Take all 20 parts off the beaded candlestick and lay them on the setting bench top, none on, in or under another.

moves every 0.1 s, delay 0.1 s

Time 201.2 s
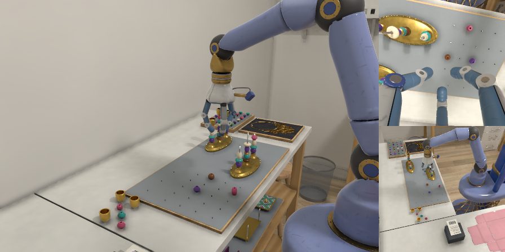C519 R525581479500600500421500439033t500475647i521512647m479513647e579494423

R540501535501507499500
R539503536500506499500
R538505535500505500500
R535509533501504500500
R531512528501504500500
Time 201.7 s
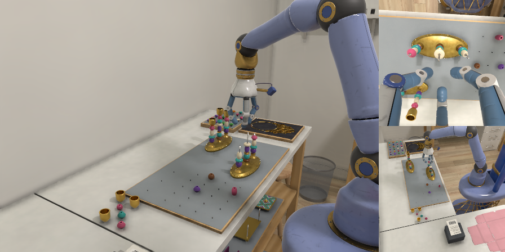C519 R546582498499600500414499449033t500475647i521512647m479513647e583496430

R524515522
R518519515
R510521509500501499500
R504522504
R501521501
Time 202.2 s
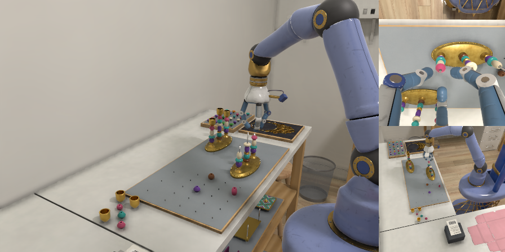C519 R557591509500600500412500452033t500475647i521512647m479513647e584499438

R500519500
R500514500
R500509500
hold
hold
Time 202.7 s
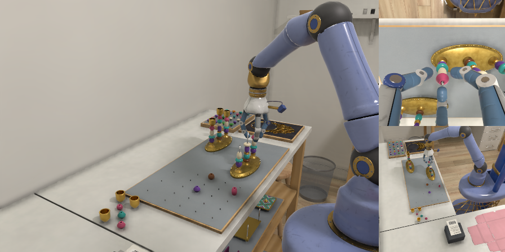C519 R558600509500600500412500453034t500475647i521512647m479513647e582501441

hold
Rt500506500i494497500m505496500
hold
Rt500506499i494497499m506496499
Rt500506499i494497499m506497499
Rt500505500i495497500m506497500
